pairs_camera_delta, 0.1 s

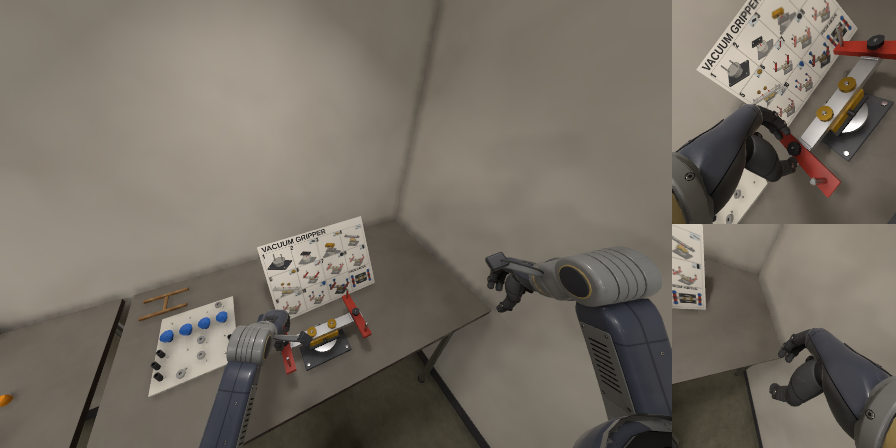R 365 161 503, 0 79 61, 33 -58 75, 44, tips 15 18 124, 24 76 125, 6 76 125, -10 40 66, -22 39 59. L -155 330 653, 0 79 61, 3 61 -79, 37, tips 15 -21 124, 23 -73 125, 6 -73 125, -10 -40 64, -22 -39 58. Base. Camera 805, 0 -79 -61

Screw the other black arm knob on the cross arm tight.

R: position x=+0 y=+0 z=+0 rotation rx=+0.0 ry=+0.0 rz=+0.0 grip=+1 thumb thumb_x=+0 thumb_y=+0 thumb_z=+0 index index_x=+0 index_y=+0 index_z=+0 middle middle_x=+0 middle_y=+1 middle_z=+0 ring ring_x=+0 ring_y=+0 ring_z=+0 little little_x=+0 little_y=+0 little_z=+0 | L: position x=+0 y=+4 z=+2 grip=-1 thumb thumb_x=+0 thumb_y=+0 thumb_z=+0 index index_x=+0 index_y=+0 index_z=+0 middle middle_x=+0 middle_y=+0 middle_z=+0 ring ring_x=+0 ring_y=+0 ring_z=+1 little little_x=+0 little_y=+0 little_z=+1 | base forward=+0 left=+0 turn_left=+0.0
